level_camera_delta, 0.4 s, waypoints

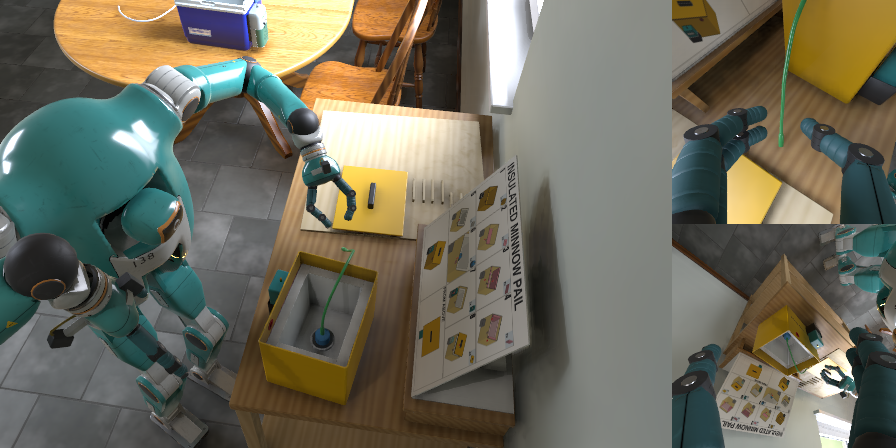R -258 719 395, 25 95 19, -60 0 80, 126, tips 0 -75 146, 12 74 147, -12 74 147. L 7 1002 849, 34 63 -70, -93 10 -36, 34, tips 0 26 146, 12 -25 146, -12 -25 146. Base. Camera 1942, 0 77 64, 100 0 0

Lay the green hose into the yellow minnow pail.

R499500500 L530548445497502499501t500500500i500500500m500500500 B500500500
